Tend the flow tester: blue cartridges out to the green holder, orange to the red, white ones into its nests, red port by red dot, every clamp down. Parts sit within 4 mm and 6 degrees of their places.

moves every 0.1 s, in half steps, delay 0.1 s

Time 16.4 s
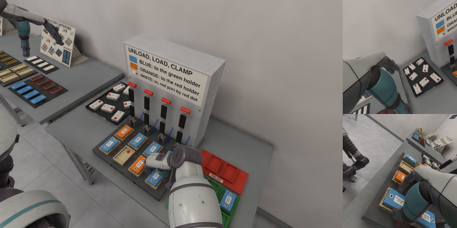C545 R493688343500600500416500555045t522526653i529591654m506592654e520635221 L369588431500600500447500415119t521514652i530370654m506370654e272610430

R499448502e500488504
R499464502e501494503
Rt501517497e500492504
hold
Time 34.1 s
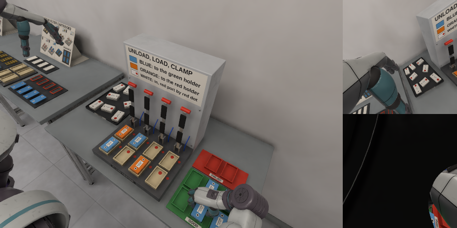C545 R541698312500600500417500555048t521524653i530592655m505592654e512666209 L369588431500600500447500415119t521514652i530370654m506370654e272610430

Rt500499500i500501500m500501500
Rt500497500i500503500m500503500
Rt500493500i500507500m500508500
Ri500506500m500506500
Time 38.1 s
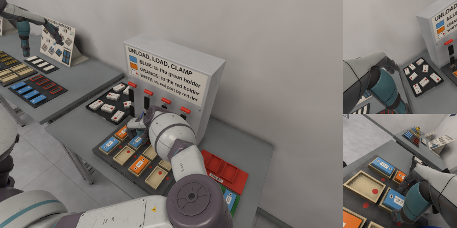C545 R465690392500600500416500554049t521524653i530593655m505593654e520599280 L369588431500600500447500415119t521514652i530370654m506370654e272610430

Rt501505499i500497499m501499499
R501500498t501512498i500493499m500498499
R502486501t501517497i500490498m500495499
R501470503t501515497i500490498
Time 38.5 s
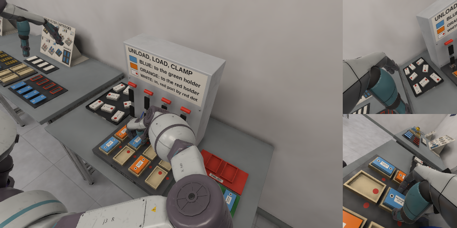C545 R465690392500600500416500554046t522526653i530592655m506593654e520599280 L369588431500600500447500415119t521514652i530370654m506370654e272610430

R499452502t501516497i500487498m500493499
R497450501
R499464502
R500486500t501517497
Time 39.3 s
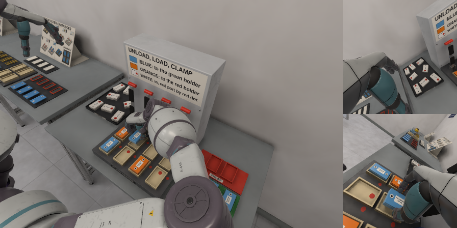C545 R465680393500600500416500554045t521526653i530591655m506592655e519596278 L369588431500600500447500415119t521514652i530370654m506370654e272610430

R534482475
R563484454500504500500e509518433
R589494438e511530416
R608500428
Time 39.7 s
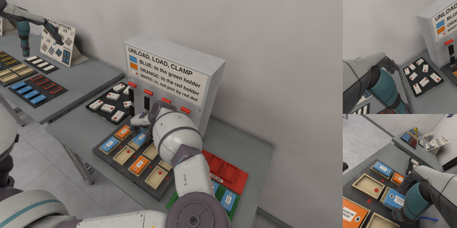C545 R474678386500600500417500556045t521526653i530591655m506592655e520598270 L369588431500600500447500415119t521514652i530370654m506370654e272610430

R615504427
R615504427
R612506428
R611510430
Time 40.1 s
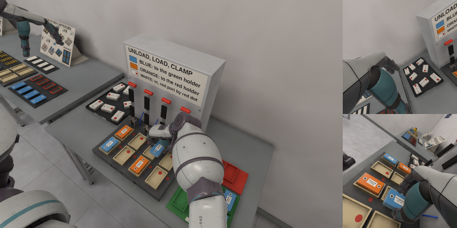C545 R496678372500600501417499556045t521526653i530591655m506592655e523609251 L369588431500600500447500415119t521514652i530370654m506370654e272610430

R614516433
R614522435498498499500
R611524436
R603528435496498499500
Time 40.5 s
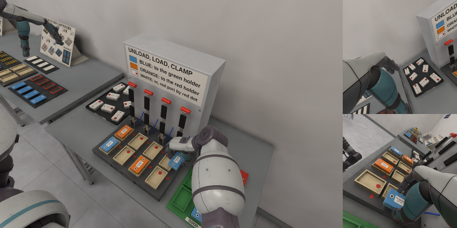C545 R519682358499600501417499555045t521526653i530591655m506592655e523620239 L369588431500600500447500415119t521514652i530370654m506370654e272610430

R593528438496498499500
R571534451
R547538467
R526536484
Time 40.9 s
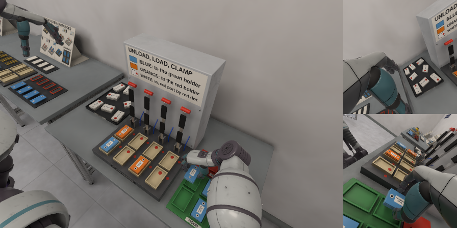C545 R536688347499600501416499555045t521526653i530591655m506592655e523627233 L369588431500600500447500415119t521514652i530370654m506370654e272610430

R510530495
R502518501
hold
hold
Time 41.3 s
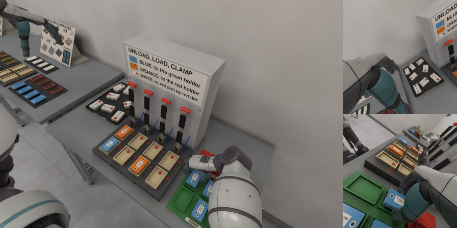C545 R538693346499600500416500555045t521526653i530591655m506592655e523629232 L369588431500600500447500415119t521514652i530370654m506370654e272610430

hold
R500508500501500498500
R500518500t501513498i499492499m500495499
R500524500t500504500i500497500m500498500
R498522499t500499500i501500500m500501500
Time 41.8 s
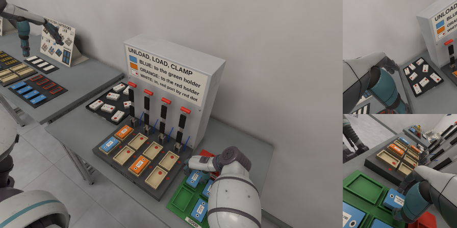C545 R538695346501600500416500555045t521526653i530591655m506592655e523629232 L369588431500600500447500415119t521514652i530370654m506370654e272610430

R498514499i500501500
Rm500501500
Rt500500499i500501500m500502500
Rt500498500i500503500m500504500
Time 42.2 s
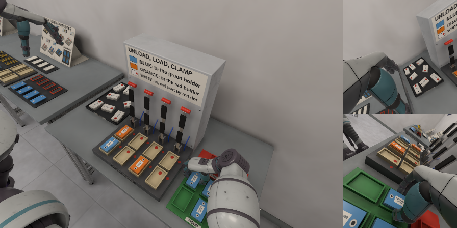C545 R538698346500600500416500555048t521524653i530592655m506592654e523630232 L369588431500600500447500415119t521514652i530370654m506370654e272610430

Rt500493500i500507500m500508500
Rt500492500m500508500
R500500500t500495500m500503500
hold
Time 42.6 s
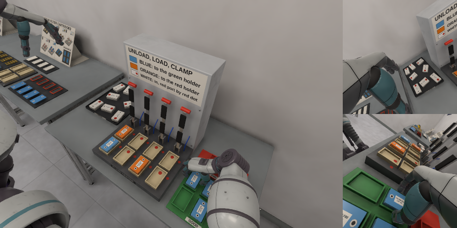C545 R538698346500600500416500555060t521518653i530598655m506600654e523630232 L369588431500600500447500415119t521514652i530370654m506370654e272610430

R500490500
R502472501
R489456506
R467448513
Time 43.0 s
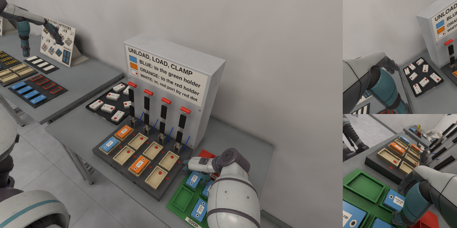C545 R538696346500600500416500555063t521516653i530599655m506600654e523629232 L369588431500600500447500415119t521514652i530370654m506370654e272610430

R436448522
R406452532
R385460541
R375470545
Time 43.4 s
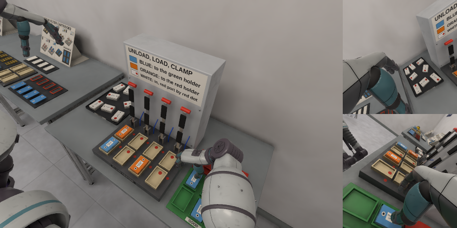C545 R526686350501600500416501555063t521516653i530599655m506600654e523626232 L369588431500600500447500415119t521514652i530370654m506370654e273610430

R371480548
R371486550
R370488548
R371490544
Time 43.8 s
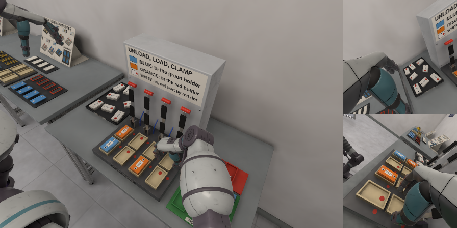C545 R501681359501600499416502555063t521516653i530599655m506600654e523618238 L369588431500600500447500415119t521514652i530370654m506370654e273610430

R372492542
R373494545
R373496545
R375496545
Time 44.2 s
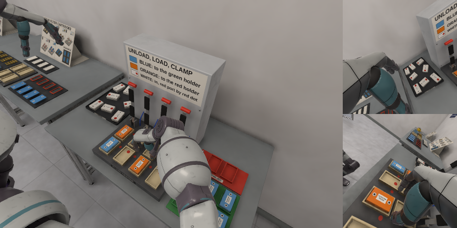C545 R475679368501600499416502555063t521516653i530599655m506600654e522607249 L369588431500600500447500415119t521514652i530370654m506370654e273610430

R374496547
R371498548
R375504545e469434602
R388508540e473456595
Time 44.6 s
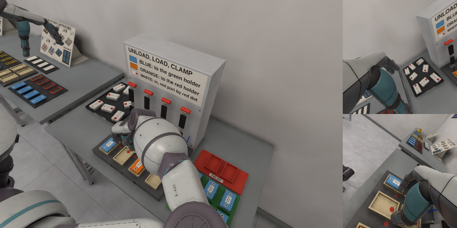C545 R449678377501600499416502555063t521516653i530599655m506600654e518593268 L369588431500600500447500415119t521514652i530370654m506370654e273610430

R413514530e484484580
R446524522
R474524511
R491514505
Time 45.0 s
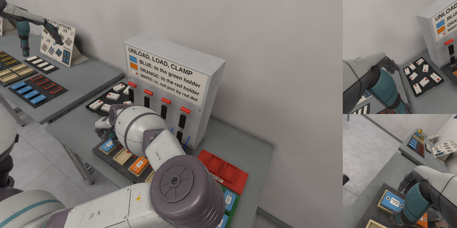C545 R431681383501600499416502555063t521516653i530599655m506600654e513586285 L369588431500600500447500415119t521514652i530370654m506370654e272610430

hold
hold
hold
R502518501
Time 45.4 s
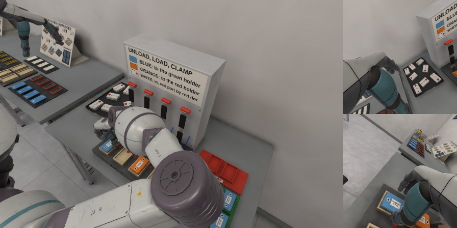C545 R430683384501600500416501555063t521516653i530599655m506600654e513586286 L369588431500600500447500415119t521514652i530370654m506370654e273610430

R504536501t500503500i500498500m500498500
R504542501499500502500t500507500i500495500m500495500
R504532501t500510500i500491500m500492500
R502516501t500511500i500489500m500490500
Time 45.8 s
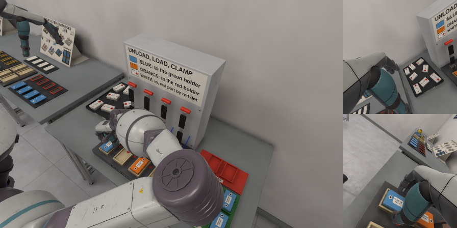C545 R430688384500600500416500555058t521519653i530597655m506597654e514588289 L369588431500600500447500415119t521514652i530370654m506370654e272610430

Rt500504500i500494500m500495500
Rt501500499i500497499m500499499
R503500499t501507498i500493498m500498498
R503488499t502515497i500490497m500496498
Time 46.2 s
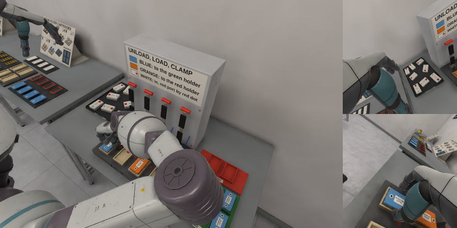C545 R430690384499600500416499555048t521524653i530591655m505593655e514589289 L369588431500600500447500415119t521514652i530370654m506370654e272610430

R503472499t501517497i500489498m501494499
R502456501i499488498
R501450503
R499466504m500495499
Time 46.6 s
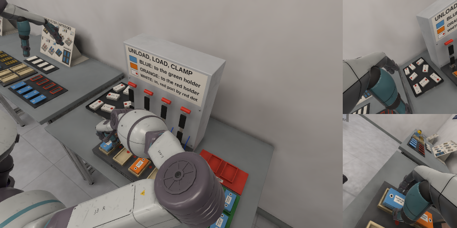C545 R431685384500600500416500555045t521526653i530591654m506592654e514589287 L369588431500600500447500415119t521514652i530370654m506370654e273610430

R499486502t502516497i500488498
hold
hold
hold
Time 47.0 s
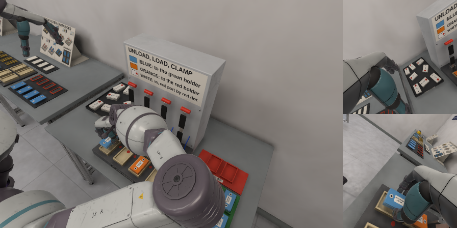C545 R431681385500600500416500555045t521526653i530590655m506592654e514588285 L369588431500600500447500415119t521514652i530370654m506370654e272610430

R515490489e502500477
R534480475
R562480458
R583488442
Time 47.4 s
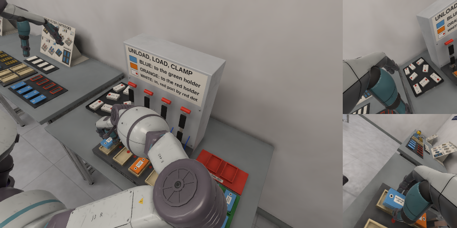C545 R434679383500600500416500555045t521525653i530590655m506592654e515588281 L369588431500600500447500415119t521514652i530370654m506370654e273610430

R600496436
R605500434
R606504432
R606506428499502497500
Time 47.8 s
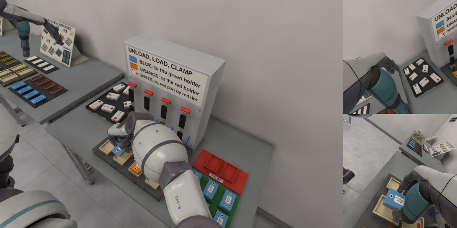C545 R452677370499600501416499555045t521525653i530590655m506592654e521602258 L369588431500600500447500415119t521514652i530370654m506370654e273610430

R611508425
R613508426
R613512426
R608512428
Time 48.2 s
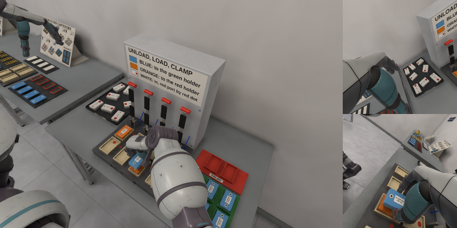C545 R474679356499600502417499555045t521525653i530590655m506592654e522621235 L369588431500600500447500415119t521514652i530370654m506370654e272610430

R606514428496502499500
R607512430
R611514432
R612518434
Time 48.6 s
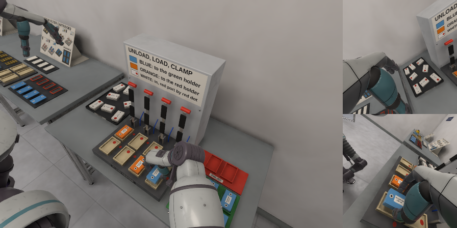C545 R496681341499600502417498556045t521525653i530590655m506592654e519640219 L369588431500600500447500415119t521514652i530370654m506370654e272610430

R608522437
R600526443
R577530453
R550532466
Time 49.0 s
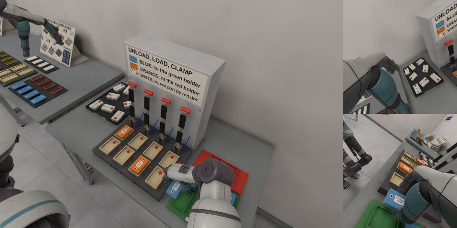C545 R517686329499600501417498556045t521525653i530590655m506592654e515653212 L369588431500600500447500415119t521514652i530370654m506370654e272610430

R526532484
R510528497
R501518503
hold
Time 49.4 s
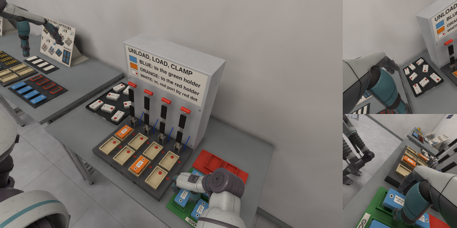C545 R524692324499600501417499556045t521525653i530590655m506592654e514658210 L369588431500600500447500415119t521514652i530370654m506370654e273610430

hold
hold
R499508497
R497518497500502500500t502512498i500491498m500496499
R497524497t501504500i500497500m500499500
